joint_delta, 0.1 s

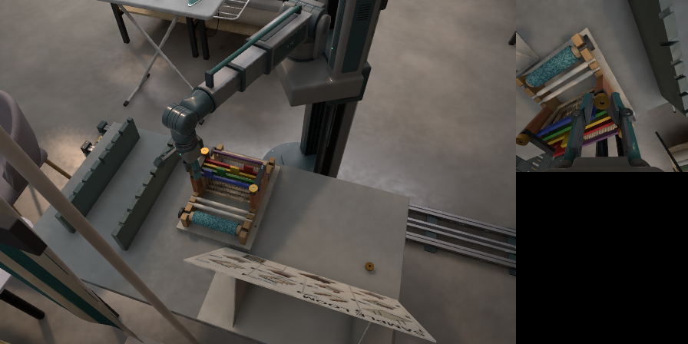R joints -44 95 113 113 0 -95 -167, 543 473 180, 0 0 -100, 51 -86 0, 31. Torso joints 704. Base. Camera 491 1188 1109, -13 -58 -81, -97 22 -1

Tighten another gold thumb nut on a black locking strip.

R500500500500500500563500 B500500500
